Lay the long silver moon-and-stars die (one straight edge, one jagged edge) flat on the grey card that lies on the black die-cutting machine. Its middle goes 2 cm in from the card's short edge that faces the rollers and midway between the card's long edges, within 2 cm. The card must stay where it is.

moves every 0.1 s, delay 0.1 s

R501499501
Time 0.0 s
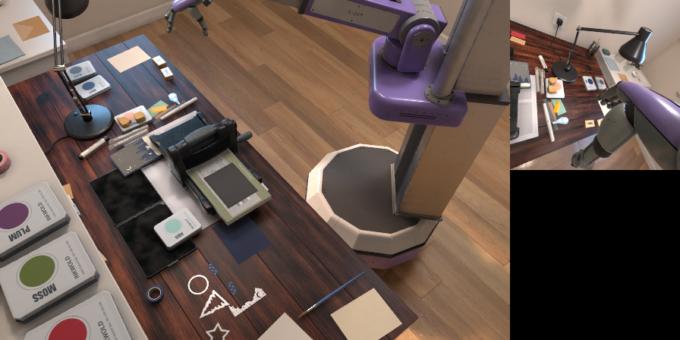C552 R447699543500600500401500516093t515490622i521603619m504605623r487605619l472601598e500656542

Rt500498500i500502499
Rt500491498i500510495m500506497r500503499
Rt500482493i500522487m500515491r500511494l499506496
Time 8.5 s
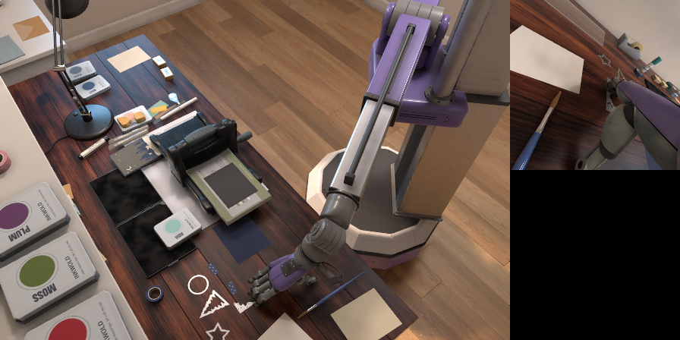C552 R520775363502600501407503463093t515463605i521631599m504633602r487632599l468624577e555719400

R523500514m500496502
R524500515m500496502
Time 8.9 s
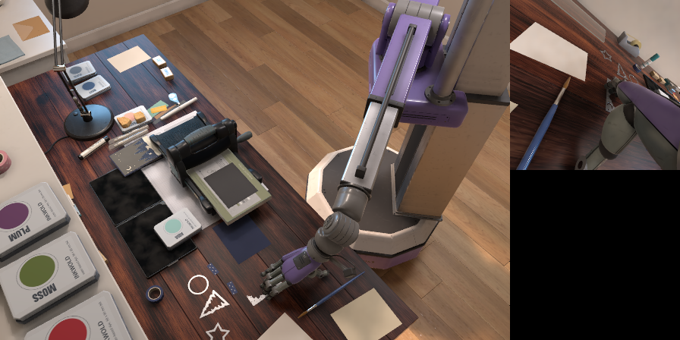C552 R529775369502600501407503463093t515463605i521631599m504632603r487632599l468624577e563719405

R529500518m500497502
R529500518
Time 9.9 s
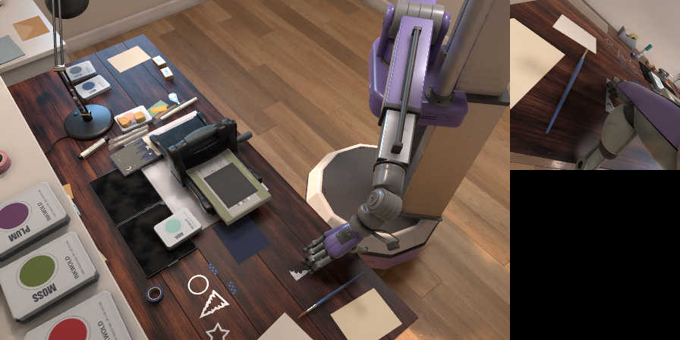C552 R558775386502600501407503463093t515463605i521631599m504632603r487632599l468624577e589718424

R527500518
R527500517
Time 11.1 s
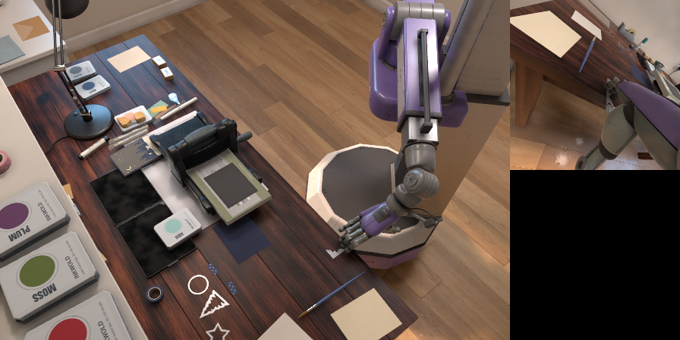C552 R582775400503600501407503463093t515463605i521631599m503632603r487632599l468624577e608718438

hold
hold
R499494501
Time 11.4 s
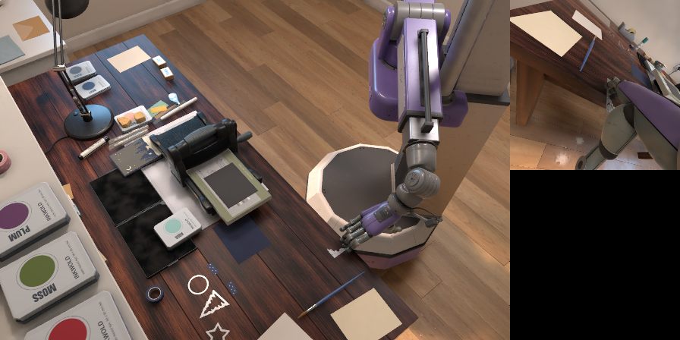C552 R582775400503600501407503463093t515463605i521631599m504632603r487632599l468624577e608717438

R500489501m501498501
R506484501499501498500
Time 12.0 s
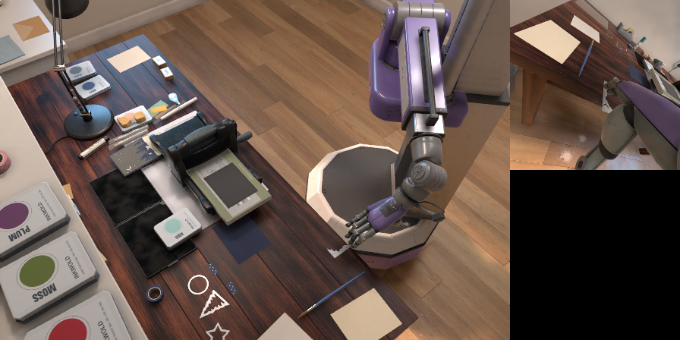C552 R588766400510599498406509469093t515465607i521627602m504627607r487629602l469621580e611708438

R522490493492515479500t500512508i500489509m500489508r500489509l502492509
R515498493492516478500t500511507i500489508m500489508r500489508l501491508
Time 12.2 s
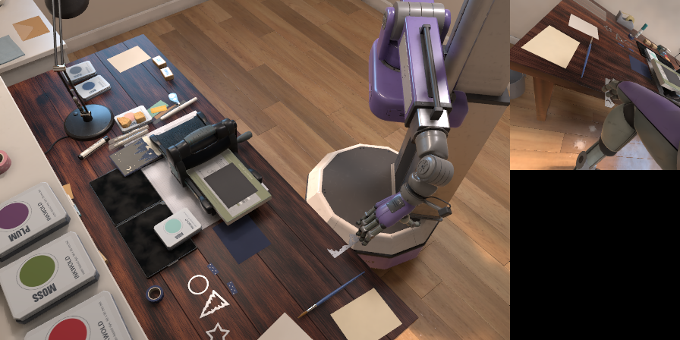C552 R594762398523597492405521477093t515471612i521621608m504621613r487623608l471617586e610705437

R510502494492516479500t500511506i500488508m500489508r500489508l501491508
R507504495492515479500i500489507m500489506r500489507l500490508
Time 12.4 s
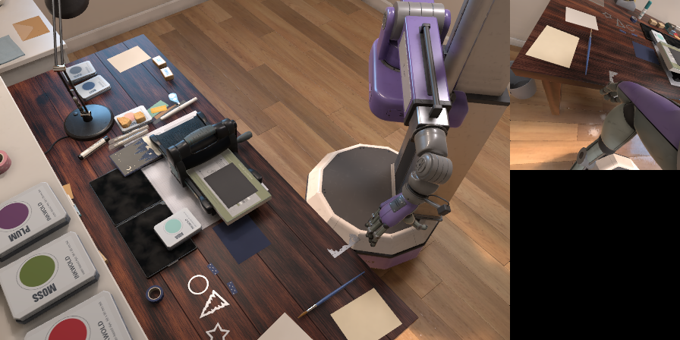C552 R597762396535592483407533486093t515478616i521614613m504614618r487616613l471611591e607704437

R505506496492515479500i500489506m500488504r500488505l500491507
R502508498492516478500t500502501i500489505m500488502r500488503l500491506
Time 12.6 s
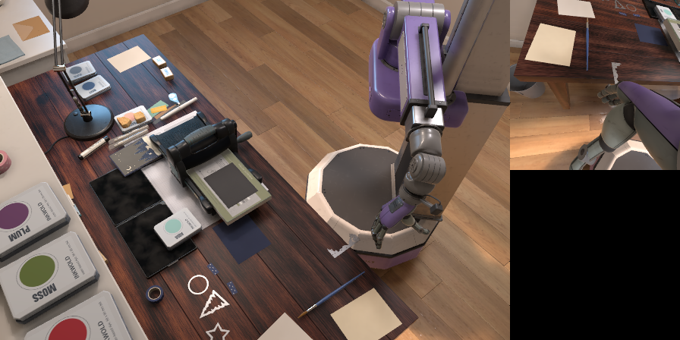C552 R599763395545585474411545493093t515484620i521607617m504607622r487610618l471605596e604706438

R500509499492516478500t500503501i500489504m500489501r500488501l501492505
R498509500492515479500t500506502i500490502m500490500r500489500l501492504
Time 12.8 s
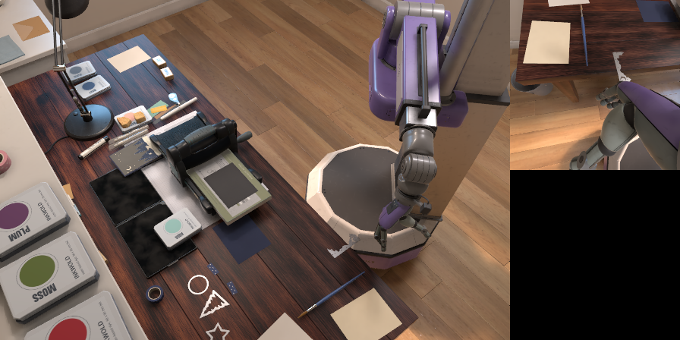C552 R600765394554576464419558500093t515485620i521600620m504600623r487601620l471600600e600708440

R497509501492515480500t500509502i500491502m500490500r500489500l501492504
R495510502492516480500t500510501i500490502m500490500r500490500l500491504
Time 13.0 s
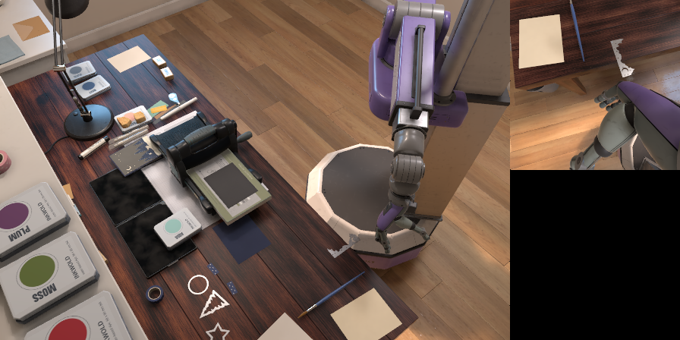C552 R600766393560566455428569504090t515489621i521594622m504594623r487594620l472595602e596711443

R493510503492516479500t500510500i500491501m500489500r500489500l500490503
R491511505492515479500t500510500i500490501m500489500r500489500l500490503
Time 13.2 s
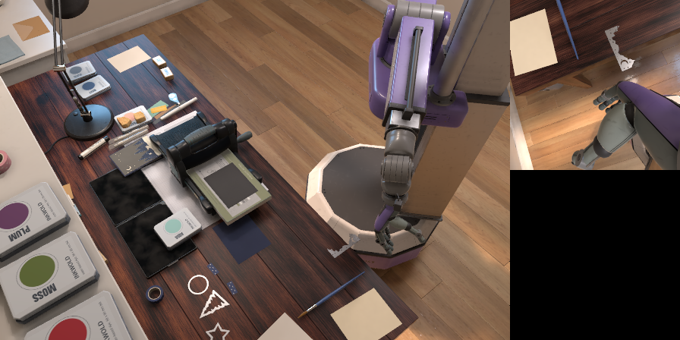C552 R599768393563555445438578508077t515495622i521588623m504587623r488588620l472589604e592715446

R490510506492515479500t500510500i500490500m500489500r500489500l500490502
R488510509492515480500t500511500i500490500m500489500r500490500
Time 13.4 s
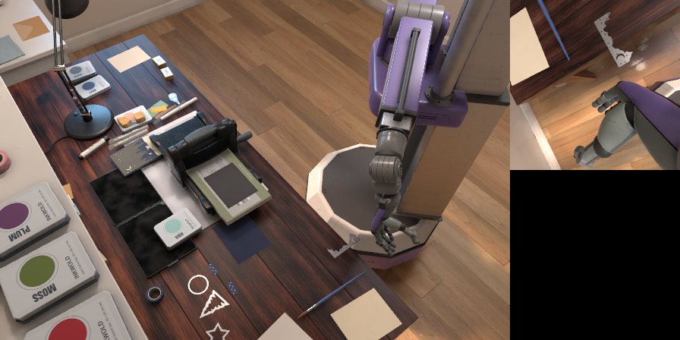C552 R597770393564542435452587509065t515501622i521582623m504581623r488581620l472583606e588720450

R485509510492516480500t500511500m500495500r500495500l500492501
R480509512492516479500t500511500i500493500m500495500r500494500l500494501
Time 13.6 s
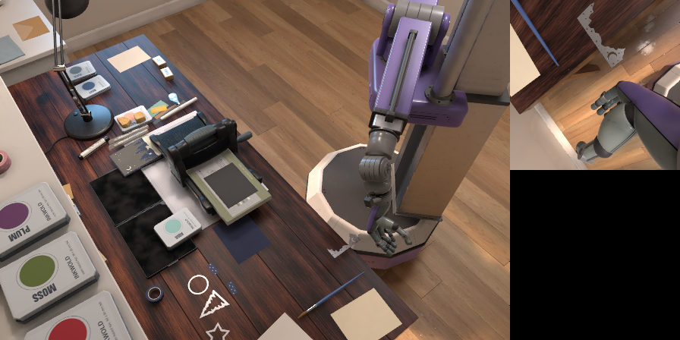C552 R595771395561529427465593508052t515508622i521576623m504574623r488575620l472578607e585724455

R476507513492515479500t500511500i500495500
R469505516492515480500t500512500
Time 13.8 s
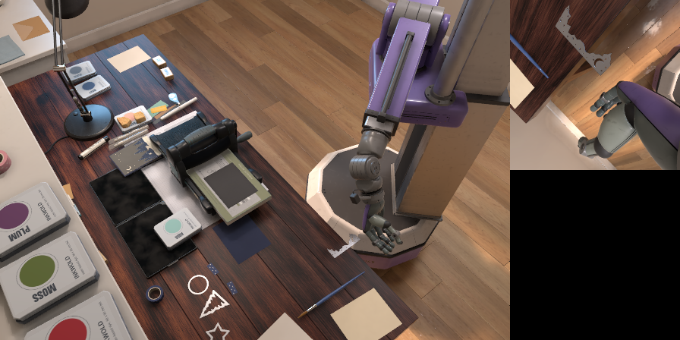C552 R591773396556517419480598506043t515514622i521572623m504572623r488573620l472574608e580729460

R462504517493514482500t500504499i500496499m500498499
R460502516496509488500t501518495i500489498m500494498
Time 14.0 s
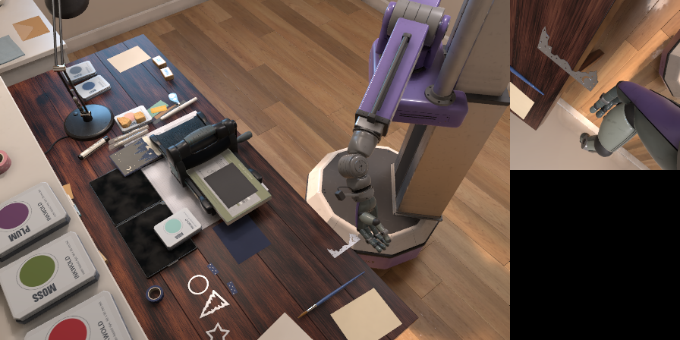C552 R584773399549505413494600502034t515521622i521570623m504571623r488571620l472573608e574733465

R464501512t499501500i500501500m499500500
R470499508t500502500i500501500m499500500
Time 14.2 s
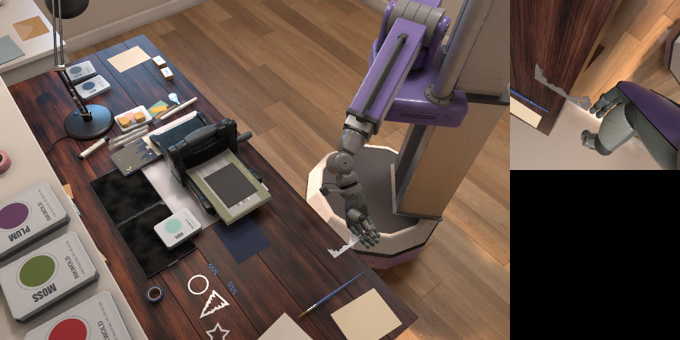C552 R576774402544499410501600500023t516528620i521564622m504568622r488570620l472573608e568735468

R477499505t499495502i500506501m500503501
R487499502
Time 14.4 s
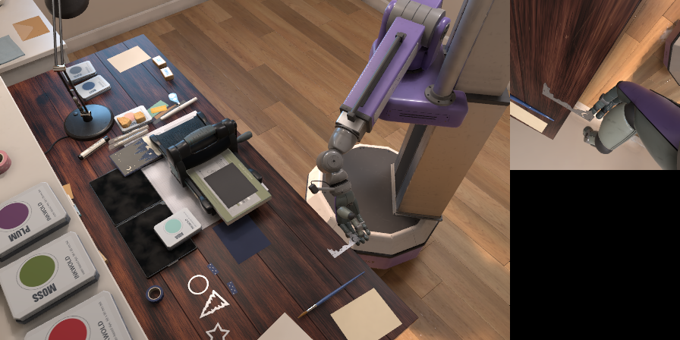C552 R570774404545499410501600500027t515526621i521568623m504569622r488570620l472573608e564735468

R495499501
hold
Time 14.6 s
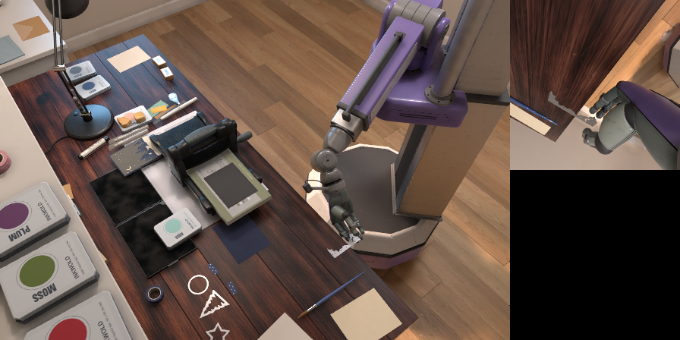C552 R568774404545499411501600500030t515525622i521570623m504570623r488570620l472572608e563735468

hold
hold
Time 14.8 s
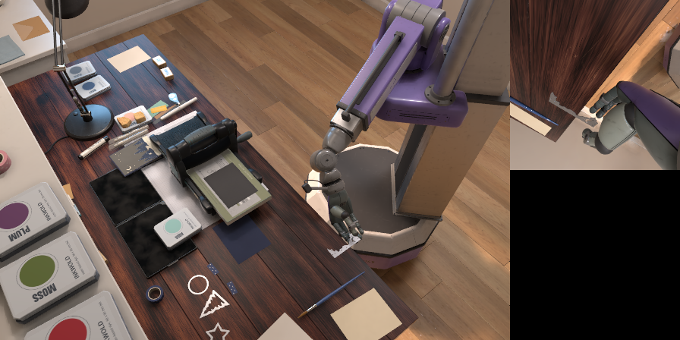C552 R568774404545500410501600500030t515525622i521570623m504570623r488570620l472572608e563735468

R499499501500501500500t500503500i500496500m500497500r500495500l500496500
Rt500505500i500494500m500495500r500494500l500495500
R498499500500502500500i500494500r500494500
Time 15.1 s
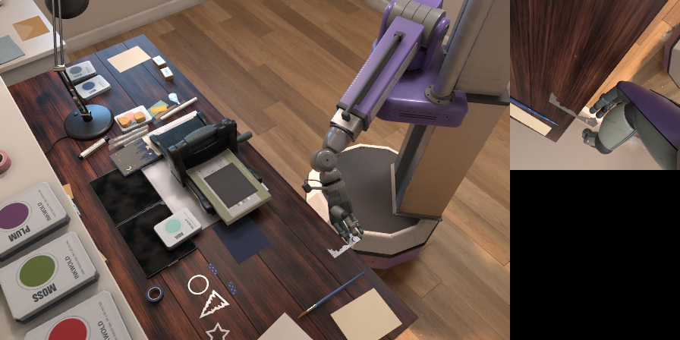C552 R568773404544500410501600500025t515527622i521567623m504568623r488567620l472570608e563735468

Rt500504500i500494499m500495500r500494500l501495500
R498499500t500504500i500494499m500495500r500494500l501495500
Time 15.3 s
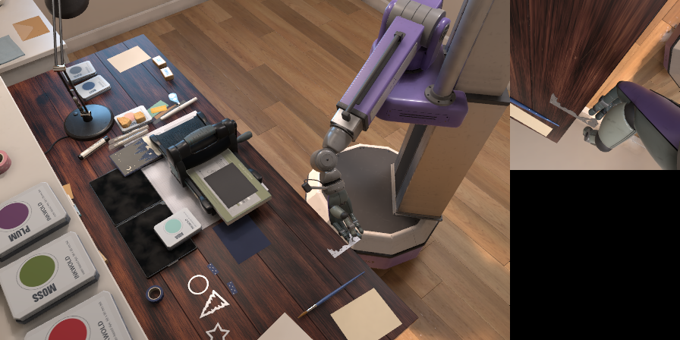C552 R567773404543500410501600500019t515530622i521563623m504565623r488564620l472567608e563735468

Rm500495500r500494500l500495500
Rt500504500m500495500r500494500l500494500
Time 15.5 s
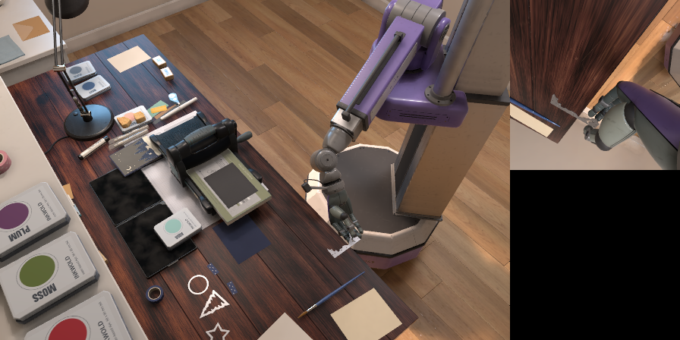C552 R567773404543500410501600500014t515532622i521560622m504562623r488560620l473564608e563735468

Rt500504500i500498499m500495500r500494500l500494500
Rt500504500i500496499m500495500r500494499l500494500
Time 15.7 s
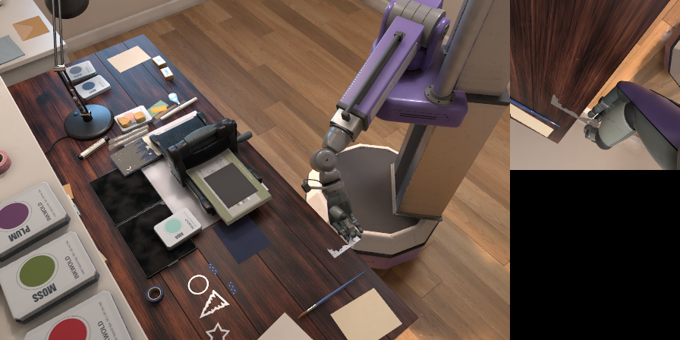C552 R567773404543500410501600500010t515534622i521559622m504559623r488556620l472560608e563735468

Rt500504500i500497499m500495500l500494499
Rt500504500i500502501m500495500
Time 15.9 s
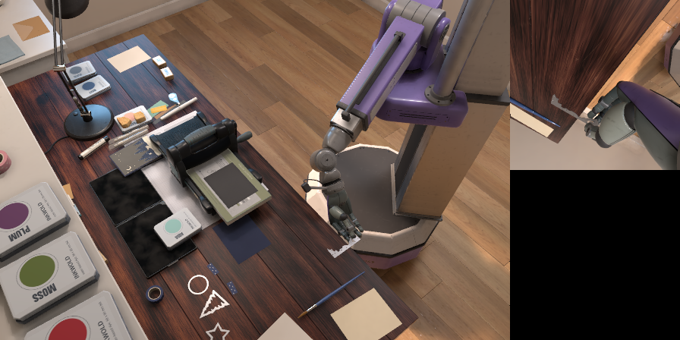C552 R567773404543500410501600500004t515536622i521556621m504556623r488553619l472556607e563735468

Rt500504500i500503501m500496500r500499500
Rt500504500m500497500l500499500
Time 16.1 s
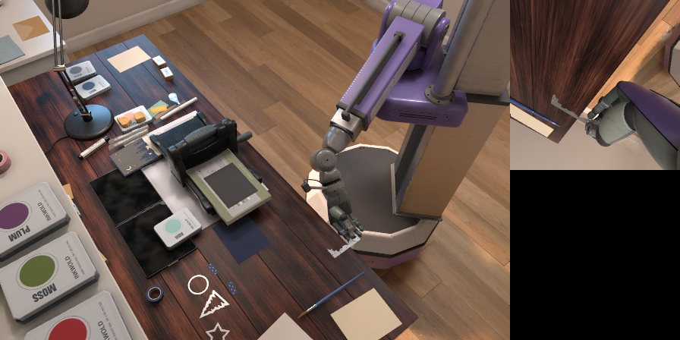C552 R567773404543500410501600500002t515538622i521559622m504553623r488552619l472554607e563735468

Rt500505500i500499500
Rt500499500i500496499m500499500
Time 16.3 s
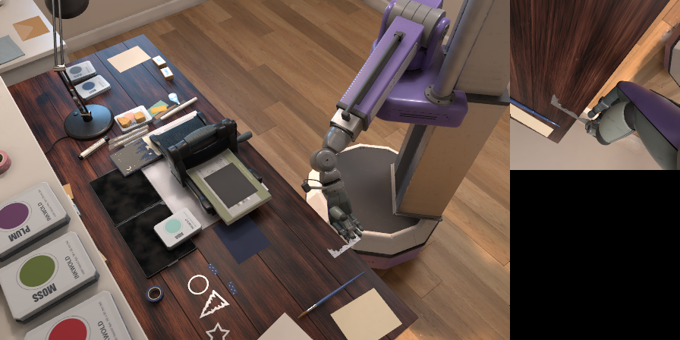C552 R567773404543500410501600500001t515539622i521559622m504553624r488552619l472554607e563735468

Ri500495499
Ri500496499m500499499
